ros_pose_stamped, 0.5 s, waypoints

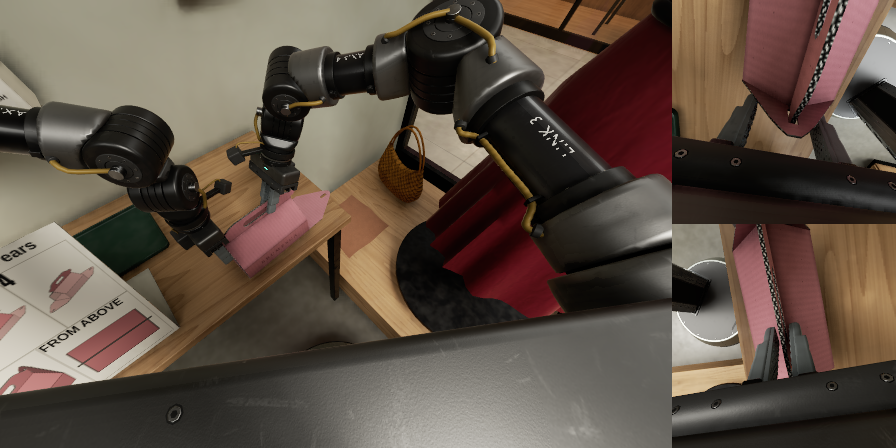R 496 104 122, -26 33 -91, 78 62 0, 14. L 410 221 91, 0 0 -100, -78 -62 0, 56. Base. Camera 119 -9 600, 53 -7 -84, -13 -99 0
right_pose: {position: {x: 0.4959, y: 0.1040, z: 0.1222}, orientation: {x: -0.423, y: -0.880, z: -0.095, w: 0.194}}
right_gripper: {position: 0.0135}
left_pose: {position: {x: 0.4100, y: 0.2205, z: 0.0908}, orientation: {x: 0.901, y: -0.434, z: 0.000, w: 0.000}}
left_gripper: {position: 0.0559}
base: {forward: 0.0000, left: 0.0000, turn_left: 0.000}

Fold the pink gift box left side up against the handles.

right_pose: {position: {x: 0.5214, y: 0.0727, z: 0.1224}, orientation: {x: -0.427, y: -0.888, z: -0.073, w: 0.153}}
right_gripper: {position: 0.0536}
left_pose: {position: {x: 0.4037, y: 0.2147, z: 0.1170}, orientation: {x: 0.903, y: -0.430, z: 0.000, w: 0.001}}
left_gripper: {position: 0.0602}
base: {forward: 0.0001, left: 0.0000, turn_left: -0.001}
